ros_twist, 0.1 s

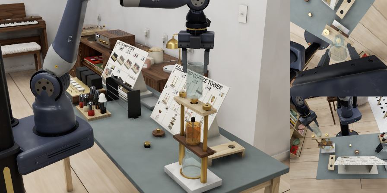R 384 -375 422, 0 1 -100, 58 -81 -1, 55. Base. Camera -497 -1098 762, 63 69 -36, 73 -68 -2

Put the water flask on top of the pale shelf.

twist: {linear: {x: -0.005, y: -0.002, z: -0.009}, angular: {x: 0.00, y: 0.00, z: 0.00}}
gripper: {position: 0.050}
cmd_vel: {linear: {x: 0.000, y: 0.000}, angular: {z: 0.00}}
